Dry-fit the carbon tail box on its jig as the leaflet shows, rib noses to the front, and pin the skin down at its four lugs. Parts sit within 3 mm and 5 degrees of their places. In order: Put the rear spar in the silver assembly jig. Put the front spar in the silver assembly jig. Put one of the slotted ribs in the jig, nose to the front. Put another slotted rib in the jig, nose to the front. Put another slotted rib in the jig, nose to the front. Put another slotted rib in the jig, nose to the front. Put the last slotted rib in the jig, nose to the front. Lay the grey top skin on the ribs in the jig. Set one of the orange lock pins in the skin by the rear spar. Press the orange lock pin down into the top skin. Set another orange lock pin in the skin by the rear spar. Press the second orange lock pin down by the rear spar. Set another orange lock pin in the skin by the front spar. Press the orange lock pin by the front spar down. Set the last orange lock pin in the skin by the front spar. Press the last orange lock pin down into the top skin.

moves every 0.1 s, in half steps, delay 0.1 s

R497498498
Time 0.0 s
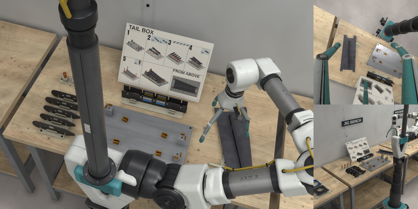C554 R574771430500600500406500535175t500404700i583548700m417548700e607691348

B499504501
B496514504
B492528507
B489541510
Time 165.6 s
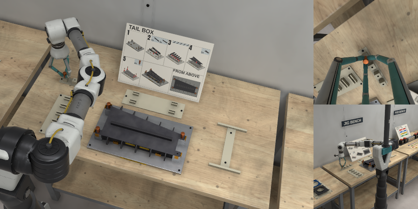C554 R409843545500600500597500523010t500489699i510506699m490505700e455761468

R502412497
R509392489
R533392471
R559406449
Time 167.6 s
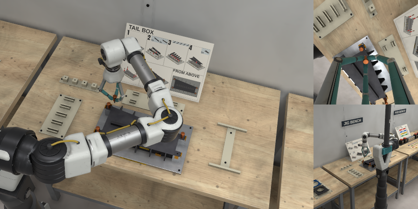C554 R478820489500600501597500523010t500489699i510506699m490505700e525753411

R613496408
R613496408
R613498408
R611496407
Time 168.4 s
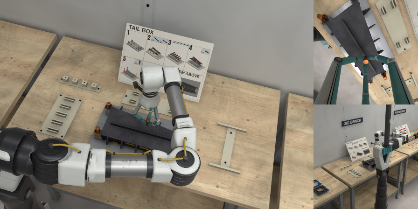C554 R515820460500600500597500523010t500489699i510506699m490505700e532746371

R614498406
R610500409
R602514416
R588530428
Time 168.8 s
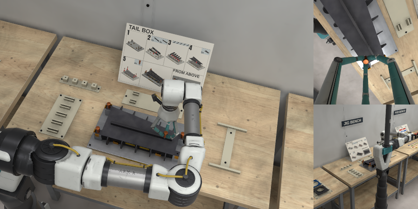C554 R533820446500600500597500523010t500489699i510506699m490505700e530741355

R559546449
R532550472
R511536488
R500520496
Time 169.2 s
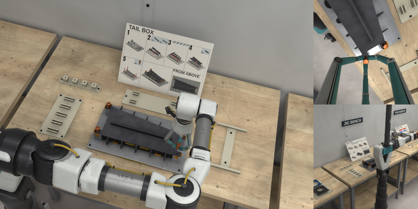C554 R543827438500600500597500523010t500489699i510506699m490505700e529739351

hold
R497500498
hold
hold
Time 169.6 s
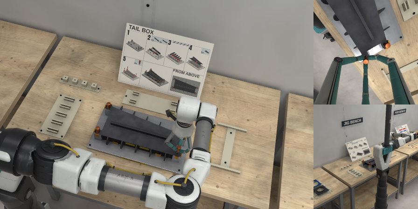C554 R543829438500600500597500522010t500489699i510506699m490505700e529739351

hold
hold
R497496501
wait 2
R494500499504500498500
R494504499506500494500
R495508497
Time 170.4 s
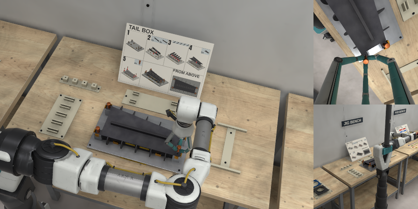C554 R543829438501600501597499522010t500489699i510506699m490505700e529739350

R495512497
R497514498
R497514498
R498514499
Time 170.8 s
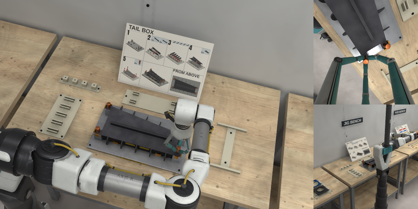C554 R543831438503600502597497522010t500489699i510506699m490505700e529739350

R497514498
hold
R497508498
hold
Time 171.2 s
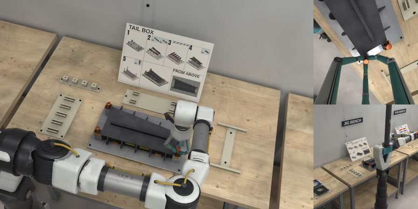C554 R543833438503600503597497522010t500489699i510506699m490505700e529739350

hold
hold
hold
Rt500500501i500499500m501500500
Rt500500499i500500501m500500501
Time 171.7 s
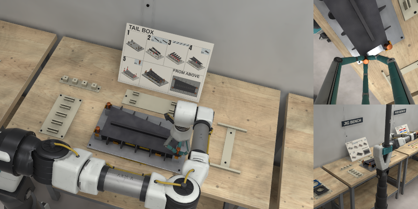C554 R543834438503600503597497522010t500489699i510506699m490505700e529739350

Rt500499500i501501500m499500500
Rt500499499m499501499
Rt500498500i502501499m498501499
Rt500497500i502501500m497501500
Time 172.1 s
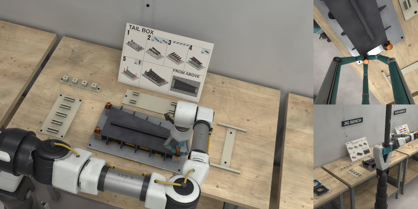C554 R543834438503600502597497522015t500486699i512507699m487507699e529739350

Rt500496500i504503500m496502500
Rt500497501m497502500
Rt500498501
Ri501500500
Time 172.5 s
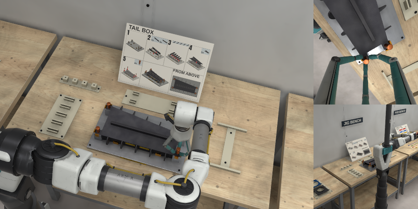C554 R543834438503600502597497522024t500482700i515509700m484509699e529739350

R496490500
R496478500
R498462499
R503450499
R512454500496500502500
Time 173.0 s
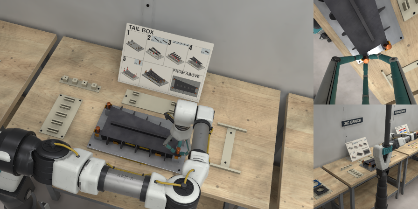C554 R543831438503600502597497522024t500482700i516509700m484509699e529739349

R523470504495500504500
R525486505494500506500
R519494504
R506500501
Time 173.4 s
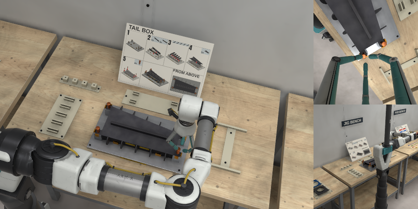C554 R546827439500600500597500522024t500482700i516509700m484509699e529740352

R500506500
R498514499
R498520499
R497522498
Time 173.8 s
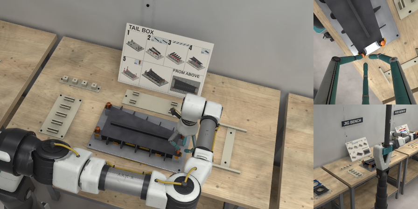C554 R547828439500600500597500522023t500483700i516509700m484509699e530740352

R497526498t500498500
R498526499
hold
R501516498t500496502
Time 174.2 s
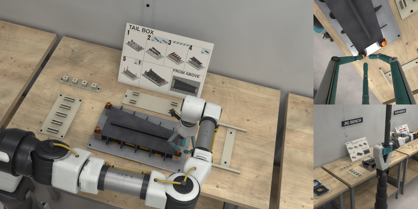C554 R547830439499600500597501523023t500484698i516509700m484509699e530740353

Rt500496503
Rt500495503
Rt500495503
hold
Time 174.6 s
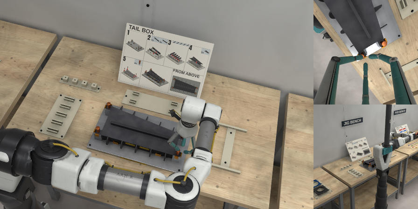C554 R547830439499600500597501523023t500483699i516509700m484509699e530740353

R499506497t500488503i505503500m495503500
R499490497t500480503i510506500m490506500
R497466494t500472502i514508500m487508500
R493434489t500472501i511506500m490507500
R490404473t500496499m494504500e491486463
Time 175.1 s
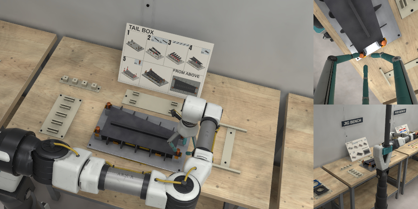C554 R547828438499600500597501523057t500459701i528516700m472516700e529739352

R482390455t500507499e485482445
R478388441t500510499e480482438
R479394437e479484440
R480408442
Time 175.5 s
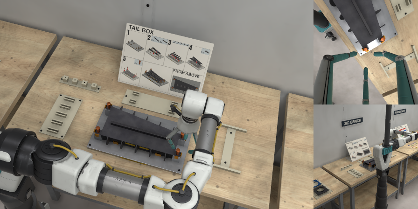C554 R545811432500600500597500522060t500463700i531518700m469518700e527736343

R484426452
R488448465
hold
hold
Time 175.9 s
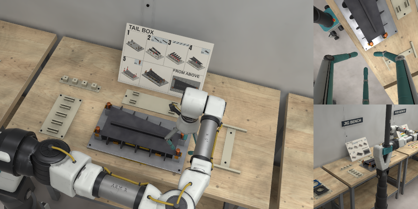C554 R543800424500600500597500523060t500464700i531518700m469518700e524735337

hold
hold
hold
hold
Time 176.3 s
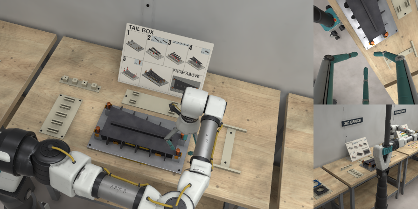C554 R543800424500600500597500522060t500464700i531518700m469518700e524735337

hold
hold
hold
hold
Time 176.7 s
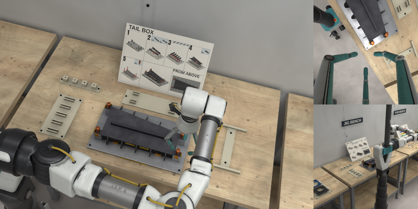C554 R543800424500600500597500522060t500464700i531518700m469518700e524735337

hold
hold
hold
hold
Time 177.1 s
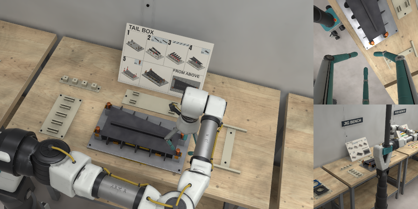C554 R543800424500600500597500522060t500464700i531518700m469518700e524735337

done
